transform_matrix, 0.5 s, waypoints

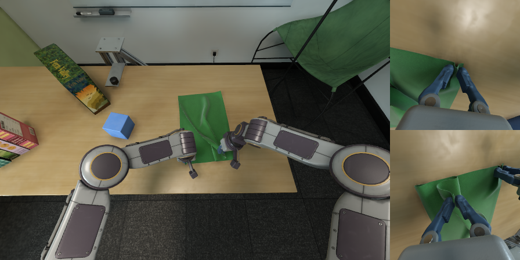R 436 -115 805, 0 30 -95, -21 93 29, 2. L 409 35 755, 1 0 -100, -9 100 0, 8. Base. Head 0 63. Camera 223 0 1416, 45 0 -89, 0 -100 0
right matrix: -0.978 -0.207 0.000 0.436 -0.197 0.933 0.300 -0.115 -0.063 0.293 -0.954 0.805; gripper: 0.002
left matrix: -0.995 -0.094 0.014 0.409 -0.094 0.996 0.002 0.035 -0.014 0.001 -1.000 0.755; gripper: 0.008
base: 0.000 0.000 0.000
head: -0.001 1.100

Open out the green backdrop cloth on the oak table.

right matrix: -0.978 -0.207 0.000 0.436 -0.197 0.933 0.300 -0.115 -0.063 0.293 -0.954 0.804; gripper: 0.000
left matrix: -0.996 -0.094 0.013 0.409 -0.094 0.996 0.002 0.035 -0.014 0.001 -1.000 0.771; gripper: 0.006
head: -0.003 1.099
